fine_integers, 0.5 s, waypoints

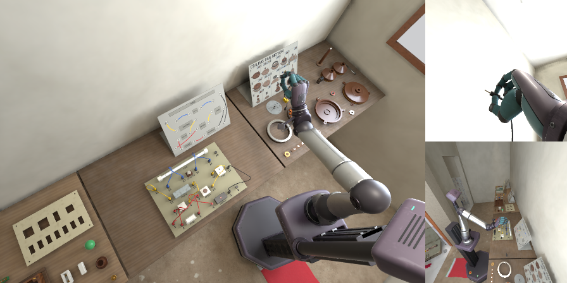R 590 94 622, 99 12 -5, 6 -3 100, 1, tips 19 34 106, 19 55 108, 7 45 63, -10 43 56, -22 42 51. Base. Camera 123 615 1323, 35 -21 -91, -32 -94 9
58992,9362,62151,12186,13183,12944,71,1897,3432,10630,1937,5466,10796,677,4540,6275,-995,4272,5576,-2206,4175,5103,0,0,0

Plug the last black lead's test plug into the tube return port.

58992,9362,62151,12276,13057,12916,0,1912,4041,10289,2017,4893,10480,677,4495,6318,-1012,4302,5629,-2127,4147,5167,708,-2582,-2
